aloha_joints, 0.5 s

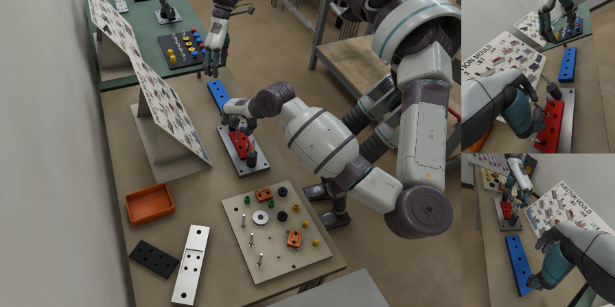R joints 108 60 -79 126 80 -59 12, 612 -123 140, 1 -1 -100, 58 82 0, 71, tips 21 12 153, 34 103 155, 9 104 155. L joints 68 62 -42 131 64 -64 16, 597 172 88, 6 -6 -100, -73 68 -9, 8, tips 24 -38 133, 26 -78 135, 9 -55 87. Torso joints 427. Base. Camera 756 941 885, -12 -64 -76, -98 18 0
[1.184, 1.082, -0.731, 2.283, 1.116, -1.119, 0.274, 0.07, 0.024, -0.038, 0.133, 0.026, -0.078, 0.135, 0.009, -0.055, 0.087, 1.878, 1.054, -1.370, 2.191, 1.388, -1.023, 0.202, 0.60, 0.021, 0.012, 0.153, 0.034, 0.103, 0.155, 0.009, 0.104, 0.155, 0.427, 0.000, 0.000, 0.000]

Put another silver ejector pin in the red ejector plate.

[1.239, 1.182, -0.639, 2.258, 1.292, -1.158, 0.222, 0.06, 0.024, -0.038, 0.133, 0.026, -0.078, 0.135, 0.009, -0.054, 0.092, 1.878, 1.052, -1.371, 2.192, 1.387, -1.024, 0.204, 0.60, 0.022, 0.012, 0.153, 0.034, 0.103, 0.155, 0.009, 0.104, 0.155, 0.427, 0.000, 0.000, 0.000]
